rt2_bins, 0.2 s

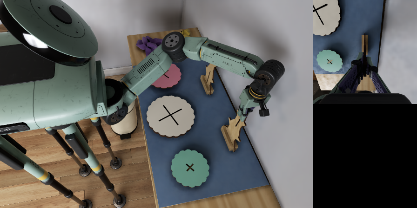R 752 -138 236, 0 0 -100, 100 0 0, 5. Base. Camera 313 -532 999, 11 55 -82, 98 -19 0

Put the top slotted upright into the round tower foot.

0 128 128 138 128 128 128 255 128 128 128
